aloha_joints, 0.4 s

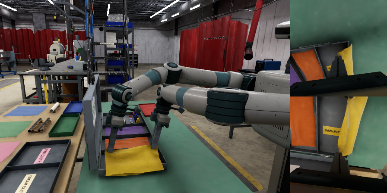R joints 100 13 -114 58 -78 68 -137, 821 -113 99, 21 1 -98, -1 100 1, 3. L joints 95 1 -97 86 -96 82 -95, 623 -115 99, 20 0 -98, 0 100 0, 3. Torso joints 659. Base. Camera 819 674 537, -18 -95 -24, -98 18 2
[1.666, 0.018, -1.696, 1.496, -1.675, 1.438, -1.650, 0.02, 1.748, 0.228, -1.983, 1.012, -1.365, 1.190, -2.398, 0.02, 0.659, 0.000, 0.000, 0.000]

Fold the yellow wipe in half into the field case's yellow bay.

[1.620, -0.050, -1.723, 1.423, -1.712, 1.407, -1.645, 0.03, 1.710, 0.277, -1.997, 1.040, -1.395, 1.144, -2.410, 0.03, 0.659, 0.000, 0.000, 0.000]
